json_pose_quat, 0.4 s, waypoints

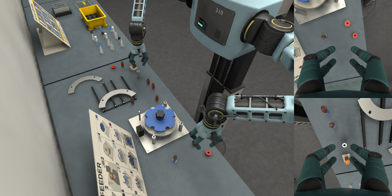R 305 -308 979, 0 1 -100, 96 -28 0, 34, tips 18 -25 131, 19 25 131, -19 25 131, -19 -25 131. L 339 307 1032, 0 0 -100, -94 34 0, 36, tips 18 26 131, 19 -26 131, -19 -26 131, -19 26 131. Base. Camera 714 544 1753, -31 -57 -76, -87 49 -2
{"right": {"position": [0.305, -0.308, 0.979], "rotation": [0.002, -0.799, -0.602, -0.004], "gripper": 0.034, "thumb": [0.018, -0.025, 0.131], "index": [0.019, 0.025, 0.131], "middle": [-0.019, 0.025, 0.131], "ring": [-0.019, -0.025, 0.131]}, "left": {"position": [0.339, 0.307, 1.032], "rotation": [0.002, 0.574, -0.819, -0.001], "gripper": 0.036, "thumb": [0.018, 0.026, 0.131], "index": [0.019, -0.026, 0.131], "middle": [-0.019, -0.026, 0.131], "ring": [-0.019, 0.026, 0.131]}, "base": [0.000, 0.000, 0.000]}

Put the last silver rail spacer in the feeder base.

{"right": {"position": [0.305, -0.334, 0.940], "rotation": [-0.001, -0.794, -0.608, -0.002], "index": [0.019, 0.026, 0.131]}, "left": {"rotation": [0.002, 0.575, -0.818, -0.001], "index": [0.019, -0.025, 0.131], "ring": [-0.019, 0.026, 0.130]}, "base": [0.000, 0.000, -0.001]}
